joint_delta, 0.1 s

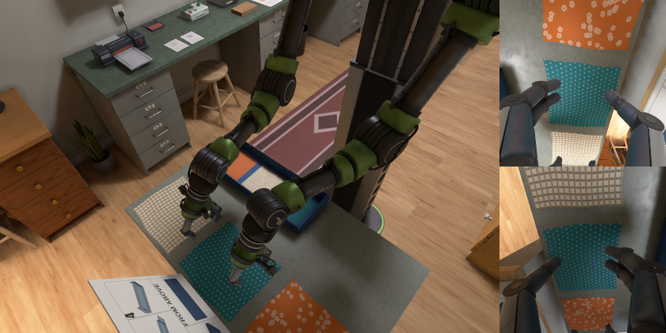R joints -13 27 66 -11 -53 -164, 691 -102 147, 1 -1 -100, -100 0 -1, 64, tips 0 -41 146, 12 41 147, -12 40 147. L joints -13 26 67 -11 -53 -163, 689 98 148, 2 1 -100, 100 0 2, 64, tips 0 41 145, 12 -40 146, -12 -41 147. Torso joints 788. Base. Camera 865 350 950, -41 -49 -77, -71 70 -7

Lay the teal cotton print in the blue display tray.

R500502494500504501501t500500500i500500500m500500500 L500502494499504501501t500500500i500499500m500500500 T499
